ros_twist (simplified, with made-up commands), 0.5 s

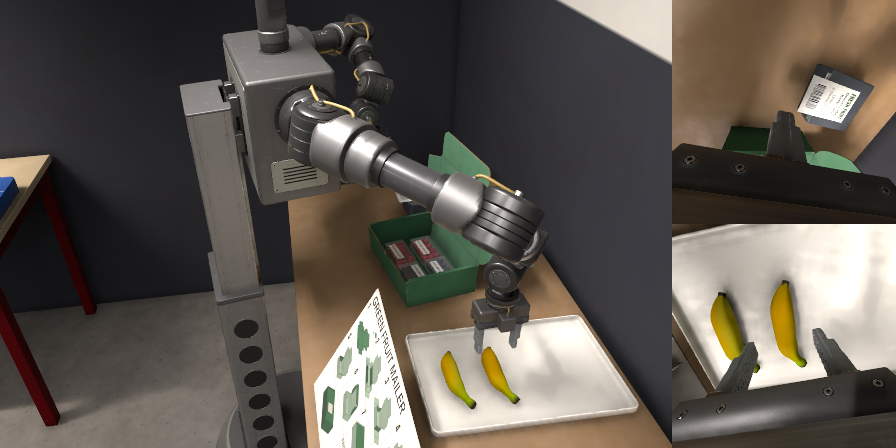R 397 -420 874, 0 0 -100, 99 -10 0, 68. L 369 268 952, 21 0 -98, 98 0 21, 0. Base. Camera -151 -1258 1835, 20 81 -55, 96 -27 -5

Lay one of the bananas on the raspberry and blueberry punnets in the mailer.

right_twist: {linear: {x: -0.001, y: -0.013, z: -0.010}, angular: {x: 0.00, y: 0.00, z: 0.00}}
right_gripper: {position: 0.068}
left_twist: {linear: {x: 0.000, y: 0.000, z: 0.000}, angular: {x: 0.00, y: 0.00, z: 0.00}}
left_gripper: {position: 0.000}
cmd_vel: {linear: {x: 0.000, y: 0.000}, angular: {z: 0.000}}
